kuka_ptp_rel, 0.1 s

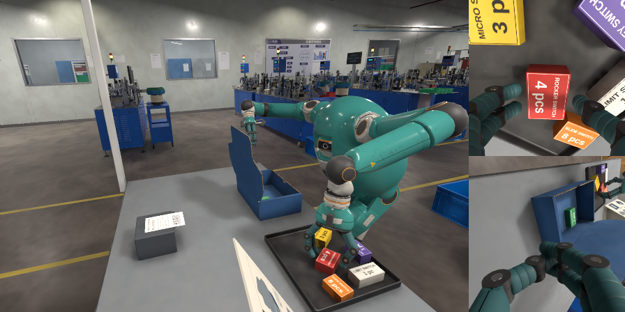R joints 88 73 -45 115 112 -58 -27, 484 -60 967, 7 74 -67, 6 67 74, 0, tips 0 2 141, 12 0 144, -12 0 144. L joints 51 113 -45 93 105 -64 -45, 439 586 838, 10 9 -99, -66 75 0, 57, tips 0 38 145, 12 -36 146, -12 -36 146. Torso joints 378. Base. Camera 752 1057 1304, -15 -93 -33, -99 17 -3

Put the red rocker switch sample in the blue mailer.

L: PTP_REL {A1 -0.15, A2 -0.40, A3 -0.08, A4 -0.16, A5 -0.33, A6 0.24, A7 0.09}
L: GRIP(58.2)
